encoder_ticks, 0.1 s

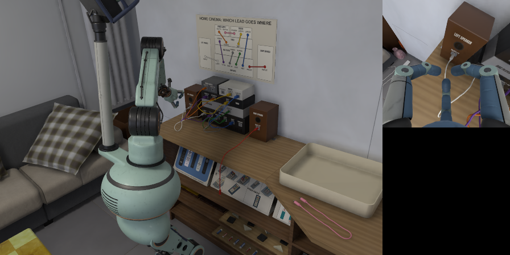R joints -43 42 100 53 -29 68, 539 424 166, 75 26 -61, 16 -96 -21, 22, tips 0 -19 133, 16 9 132, -16 10 133. Torso joints 277. Base. Camera -712 -991 923, 61 65 -45, 70 -71 -7
1553,2521,3183,2646,1723,2818,22,0,-19,133,16,9,132,-16,10,133,277,0,0,2048

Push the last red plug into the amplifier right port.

1569,2492,3212,2572,1763,2738,22,0,-19,133,16,9,132,-16,10,133,277,0,0,2048
